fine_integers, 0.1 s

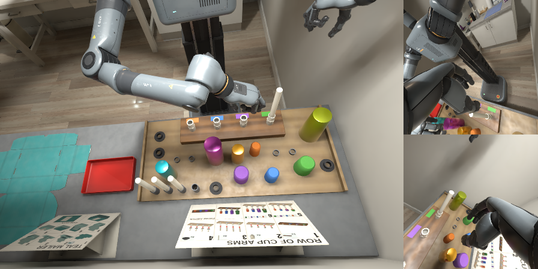R 477 113 350, -1 3 -100, 15 99 3, 41, tips 17 18 123, 26 75 125, 6 76 125, -13 40 67. L 324 360 472, 2 0 -100, 77 64 1, 42, tips 17 -17 124, 26 -76 125, 6 -76 125, -13 -41 67. Base. Camera 848 23 948, -44 -9 -89, 8 99 -14
47668,11303,35035,-2275,-31219,-467,4062,1668,1804,12331,2607,7479,12481,560,7552,12470,-1312,4040,6662,32398,36036,47153,13213,28314,64,4230,1674,-1732,12360,2619,-7619,12514,560,-7605,12473,-1314,-4062,6679,0,0,0

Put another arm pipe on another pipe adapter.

50711,6238,34974,-4215,-31087,-281,4061,1681,1767,12332,2594,7486,12478,560,7540,12402,-1322,4048,6613,32387,36049,47151,13218,28315,77,4258,1722,-1691,12359,2660,-7694,12508,560,-7562,12477,-1316,-4062,6689,3,0,-1
